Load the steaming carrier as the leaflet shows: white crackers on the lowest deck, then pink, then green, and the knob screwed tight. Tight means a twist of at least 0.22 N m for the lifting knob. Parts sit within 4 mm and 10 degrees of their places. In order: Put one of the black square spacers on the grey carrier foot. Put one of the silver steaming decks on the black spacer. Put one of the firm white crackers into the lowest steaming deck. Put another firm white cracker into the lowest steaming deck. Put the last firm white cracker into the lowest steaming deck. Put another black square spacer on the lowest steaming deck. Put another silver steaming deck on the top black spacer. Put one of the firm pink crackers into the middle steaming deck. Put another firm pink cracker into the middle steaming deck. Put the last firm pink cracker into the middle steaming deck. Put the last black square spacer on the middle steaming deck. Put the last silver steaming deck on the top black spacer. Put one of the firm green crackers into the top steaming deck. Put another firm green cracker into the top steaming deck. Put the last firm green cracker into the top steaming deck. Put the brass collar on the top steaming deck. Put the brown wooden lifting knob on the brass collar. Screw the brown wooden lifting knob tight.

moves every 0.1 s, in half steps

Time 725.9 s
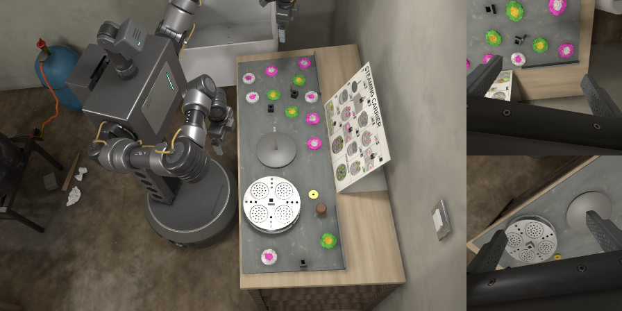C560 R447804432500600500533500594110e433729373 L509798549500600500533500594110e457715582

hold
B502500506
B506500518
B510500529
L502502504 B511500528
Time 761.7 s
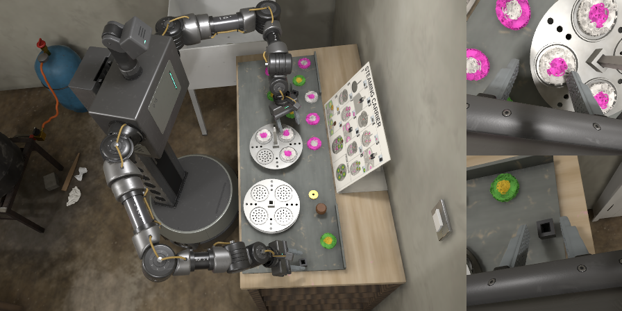C560 R507862337570571506509500400043e401790322 L507854474517593468412500452068e490784556

L567508612500444500500
L570516622500442500500
L570516622500444500500e474496571
L569514619500444500500
L567514615501444498500
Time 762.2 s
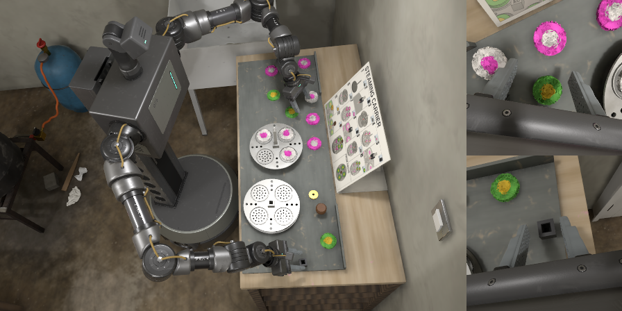C560 R507862337570571506509500400043e401790322 L523857502529593479444499417072e484783573

L555522601503448499500
L541530578502454501500
L524530545500468500500
L511526524501480498500
L503514507501490498500
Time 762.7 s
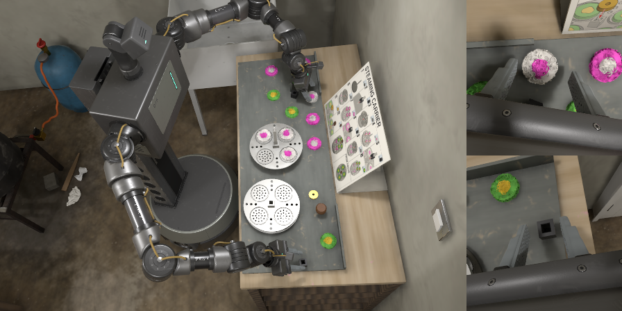C560 R507861337570571506509500400043e401790322 L532863518534594490473500404072e481786578

hold
L500500500
hold
hold
L503512502
L505526503
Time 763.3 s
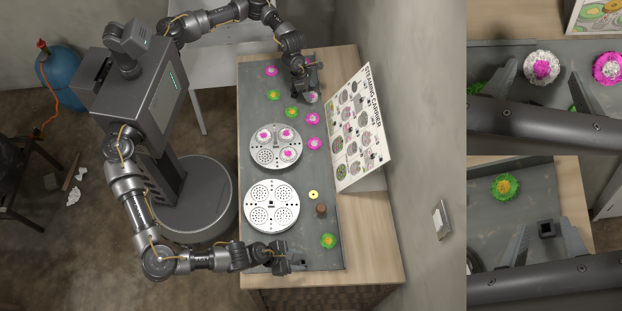C560 R507862337570571506509500400043e401790322 L532865519535593492476500403072e481787578

L506536501
L506534501
L504522500
L503512499
hold
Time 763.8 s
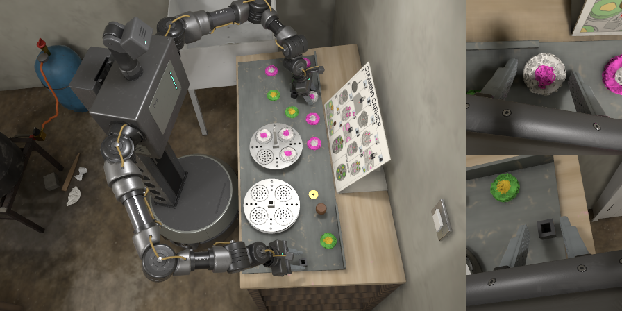C560 R507862337570571506509500400043e401790322 L534872520535593492476500403072e481790577

hold
hold
L499500502500500500481
hold
hold
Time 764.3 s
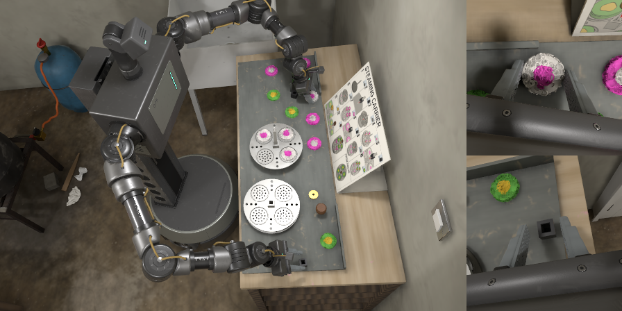C560 R507862337570571506509500400043e401790322 L534872520535593492476500403057e481790577

hold
hold
L500500500500500500494
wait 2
L492482495
L480464487
L459448472
L435446457e511468486
